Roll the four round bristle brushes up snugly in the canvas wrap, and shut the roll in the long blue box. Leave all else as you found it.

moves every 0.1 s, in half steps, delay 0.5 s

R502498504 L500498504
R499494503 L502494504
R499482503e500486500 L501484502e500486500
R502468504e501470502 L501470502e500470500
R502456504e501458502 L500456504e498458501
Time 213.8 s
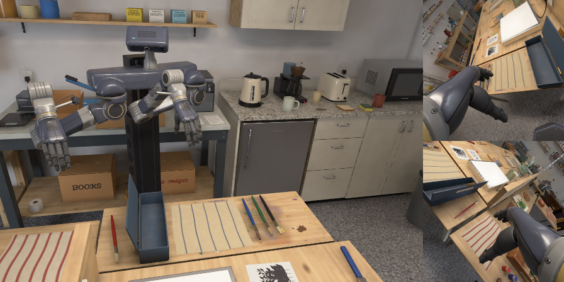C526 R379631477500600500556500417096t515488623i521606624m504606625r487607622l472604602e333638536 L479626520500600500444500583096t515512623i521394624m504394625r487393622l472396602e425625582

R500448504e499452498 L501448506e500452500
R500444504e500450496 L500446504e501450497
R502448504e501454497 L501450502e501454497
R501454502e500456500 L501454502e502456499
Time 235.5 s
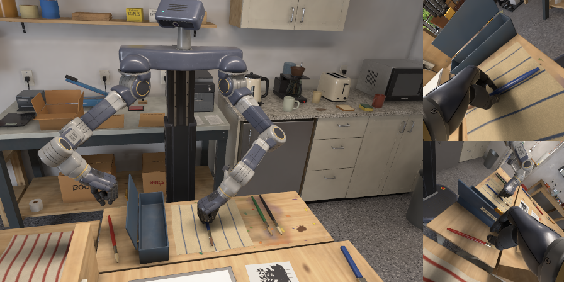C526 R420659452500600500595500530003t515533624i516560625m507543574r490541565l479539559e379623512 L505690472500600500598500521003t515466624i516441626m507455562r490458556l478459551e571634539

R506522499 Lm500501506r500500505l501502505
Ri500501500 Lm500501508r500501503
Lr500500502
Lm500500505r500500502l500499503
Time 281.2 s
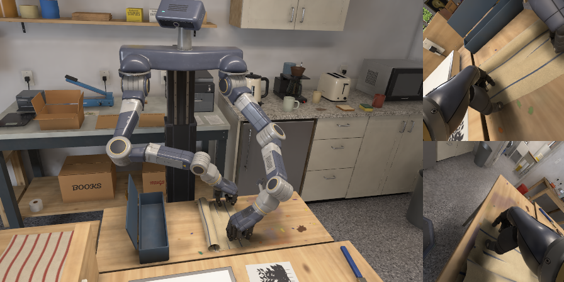C526 R524690500501600500598499519022t515522624i515575626m507544574r490540566l479539560e422634500 L533690452499600499598501519030t515485625i515425626m506456574r490460566l479461560e567627529

Rt500493500 Lt500496500
Rt500493500 Li500499500
Lt500499501
hold
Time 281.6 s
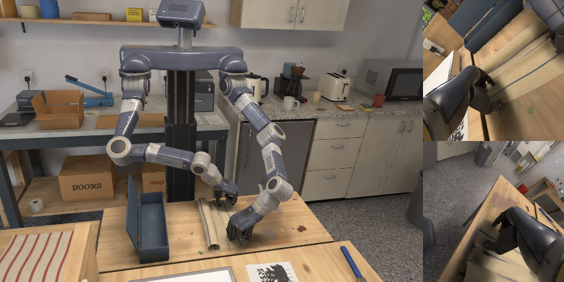C526 R524690500501600500598499519024t515520624i515575626m507544574r490540566l479539560e422634500 L533690452499600499598501519026t515482624i515425626m506456574r490460566l479461560e567627529

Rt500497500 Lt499500500
L497504504t500501500
Rt500498500
Rt500503500i500497500 Lt500498500i500502500
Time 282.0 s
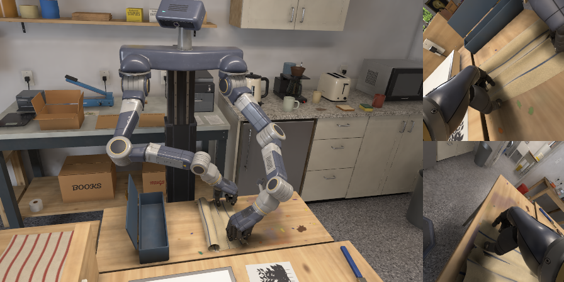C526 R524690500501600500598499519028t515517625i515575626m507544574r490540566l479539560e422634500 L533690452498600499598502519023t515479624i515425626m506456574r490460566l479461560e567627529

R496504500501500502500t500509499i501490498m500500499r500500499l500500499 L496502502t500493499i500507499m500500499r500500499l500500499
R496504500499500503500t502523495i503477494m500500497r500500497l500500498 L495502503t501485497i501515497m500500497r500500497l500500497
Rt503535489i505465487l501500497 L492502502t502473492i503525492l501500497e500494496
Rt504534488i505469487m500500497r500500497 L492500502500500500500t504466487i505532487m500500497r500500497
R496500502500500500500t502522492i502481492m500500497r500500497l501501497 Lt503475490i504522491m500500497r500500497l501499498
Ri501484493m500500497r500500497 L495496503t501483494i502514495m500500497l501499498
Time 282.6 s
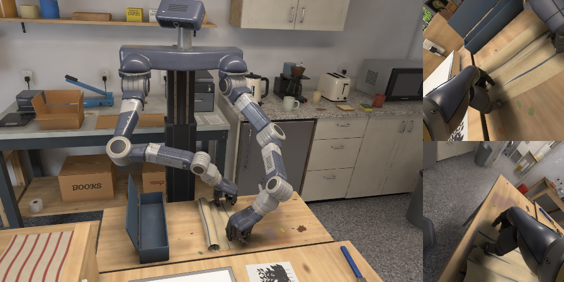C526 R524691500500600500598499519026t515518624i515574625m507544574r490540566l479539560e422634500 L532690452498600499598502519023t515479624i515426625m506456574r490460566l478461560e567627529

R496498502i502483493m500500497r500500497l500500498 L494498501t501485494m500500497r500500497l500500498
Rt502518493i502484493m500500497r500500497l500500498 L494498501t501481491i497518492m500500497r500499497l500500498
Rt502515495i502486495m500500497l500500498 L494498501t504480491i503520491m500500497l500500498
R496498502m500500497r500501497l500501498 L494498501t505481492i504520492m500500497r500499497l500499498
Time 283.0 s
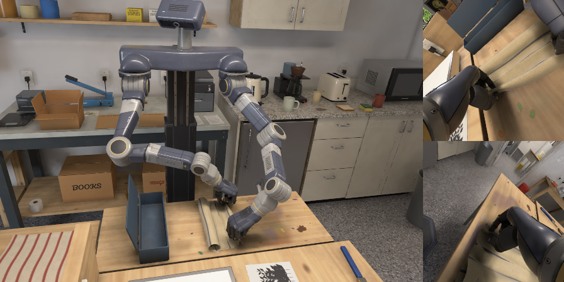C526 R524691500500600500598500519000t516538620i518552620m507544570r490540563l479539557e422634500 L531691452498600500598502519000t517459620i519445621m506456570r490460562l479461556e567626529

Rt501514496i501488496m500500497l500501498 L492500502t504481492i503519492m500500497l500499498
Rt502511497i502491497m500500497 Lt504483494i503517493m500499498r500499498
R498500501t501507498i501494498m500501498r499501499l500501499 L496500502t504486495i503514494l500499499
Rt501505499i500497499l500501499 Lt503490498i501510497m500499499r500499499l500499499
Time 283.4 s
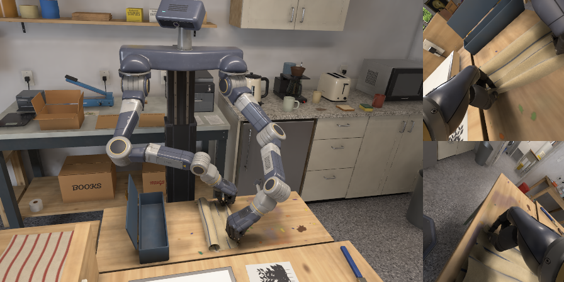C526 R523691500500600500598500519000t516538621i519552622m507544567r490540560l479539554e422634500 L530691452498600500598502519000t514458620i517445622m506456567r490460559l479460554e567626528

Rt500502500i499499500r500501499 Lt503495499i501506499r500499499
Rt500501500i500501501m500500501r500501500 Lt502498500i500503500
Rt500499500i500501501m500499503r500501502l500499502 Lt502499500i500502500
Ri500501501m500499504r500500503l501499503 Lt502500500i499500500m500500502r500500501l501501501
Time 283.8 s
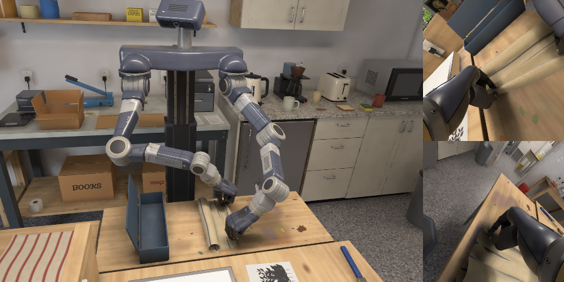C526 R523691500500600500598500519000t515538623i518552623m507544564r490541557l479541552e421634500 L529691452498600500598502519000t513458621i516445623m506456563r490459557l478459552e567626528

Rt500498501i500502501m500499504r500499504l501499504 Lt501501501i499499500m500501503r500500503l501501502
Rt500498501i499502501m500500504r500499503 Lm500501505r500501504l501501503
Ri499503501m500500504r500499503l500499503 Lt500501501i500498501m500501505r500501504l500501503
Lt500502501m500500504r500501503l500501503
Rm499500502r500500502 Lm500500503r500501503l500501503
Rm499500502r500500502l500500501 Lm500500503
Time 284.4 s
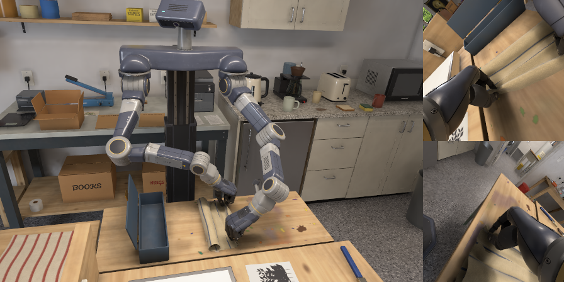C526 R523691500500600500598500519000t515537623i517553624m507544565r490542558l478541553e421634500 L529691452498600500598502519000t515459623i516445624m506455563r490458556l478458551e567626528

Rt500501500i500500501 L499500503t500499500i500502500r500500502l501500502
R499500503t501505499i501496499m500499500r500500499 Lt501494498i501506498m500500501r499500500l501500500
Rt501509497i502492497m500500497r500500497l501501498 L499498503t501490497i501510497m500500497r500499498l500499498
Rt501510497i502491496 Lr500500497l500500498
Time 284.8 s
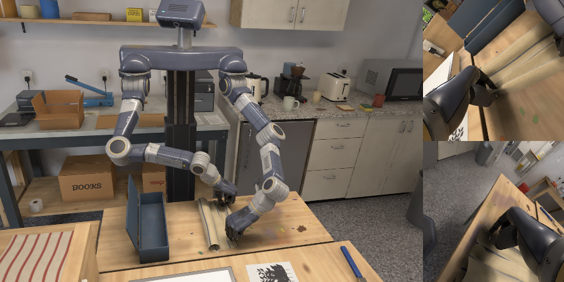C526 R523691500500600500598500519000t515537624i517553624m507544571r490541563l478539557e421634500 L529691452498600500598502519000t515460624i516443625m506456569r490459561l478460556e567626528

Rm500500497r500500497l501501498 Li501509497m500500497l500500498
Rm500500497r500500497l500500498 Lt501490497m500500497r500500497l501499498
Rl500500498 Li502510496m500500497l501499498
Rm501500497r500501497l500500498 Lm500500497r500499497l500499498
R498500501m501500497l500501498 Lm500500497l500500498
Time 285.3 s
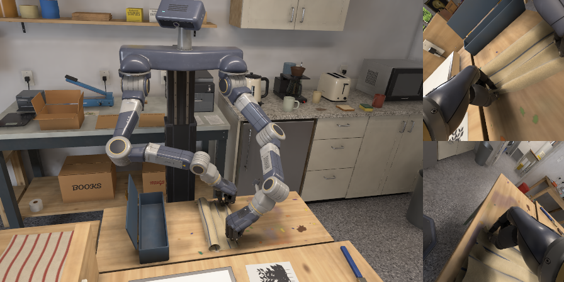C526 R523691500500600500598500519000t516538623i517552625m506543571r490541563l478540557e421634500 L529691452498600500598502519000t515459624i516445625m507456571r490459562l479460556e567626528

R496496502l500501498 L496496502
R488482499m500501498r499501498 L489482501m500499498r499499499l500499498
R481468499l500501499 L481466499501500497500r499499499
R478460498m500501499 L478460498
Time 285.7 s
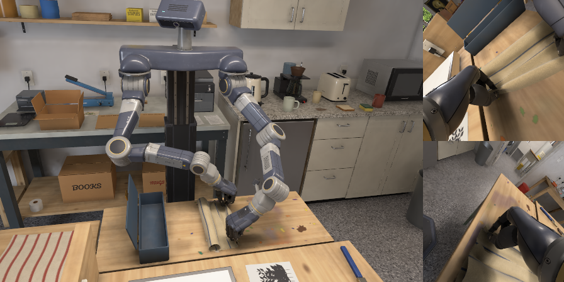C526 R523691500500600500598500519000t516538623i518552625m506544567r490541559l479540554e421634500 L529690452498600500598502519000t515459624i516445625m507456567r490459559l479459554e567626528

R480464497r500501499 L478464498r500499499
R487478498 L487478500
Rr500501500
hold
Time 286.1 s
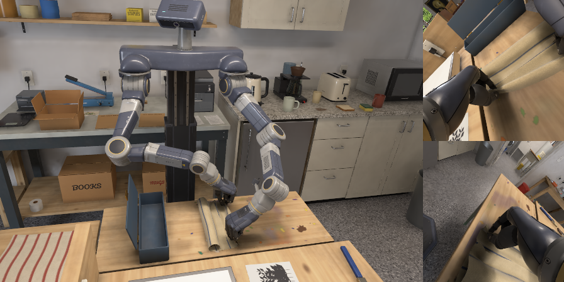C526 R522689500499600500598501519000t516539623i518553625m507544564r490542557l478541552e420634500 L529689452498600500598502519000t515459624i517445625m507456564r490458557l479459552e567626528

hold
hold
hold
hold
